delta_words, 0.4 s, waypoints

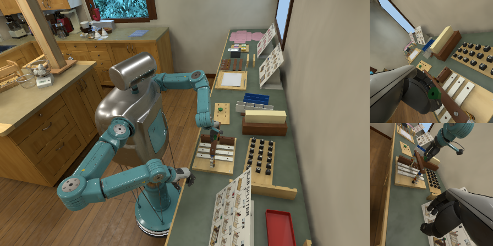R -83 819 562, 0 100 0, 87 0 50, 33, tips 15 23 124, 22 70 125, 4 71 125. L 85 812 856, -2 100 0, -42 -1 -91, 27, tips 15 -25 124, 21 -68 125, 4 -67 125. Base. Camera 1893, -6 63 77, 100 9 0

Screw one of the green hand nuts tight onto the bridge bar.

R away 1 tipaway 0 close 1t500500500i500499501m500500500 L left 11 down 16 near 42 tipaway 0 close 14t502482495i499514496m500506498 B500500500
